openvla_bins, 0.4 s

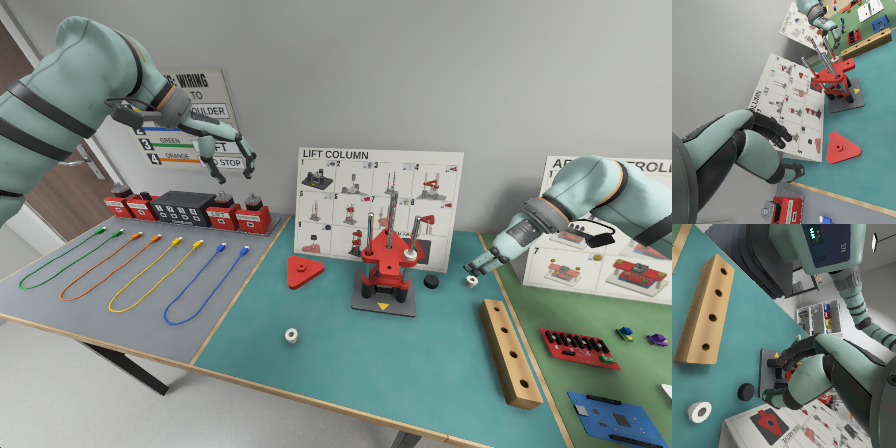R 281 77 440, -19 52 83, -83 36 -42, 37, tips 13 15 104, 20 64 105, 6 64 105. L -192 -93 422, 4 80 60, -86 33 -38, 32, tips 13 -17 105, 20 -62 105, 5 -62 105. Base. Camera 465, -5 -80 -60

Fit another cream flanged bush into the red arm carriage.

162 145 151 131 162 155 116 128 128 128 128 128 128 128 128 128 128 128 128 128 128 128 102 128 128 128 128 128 128 128 128 128 128 128 128
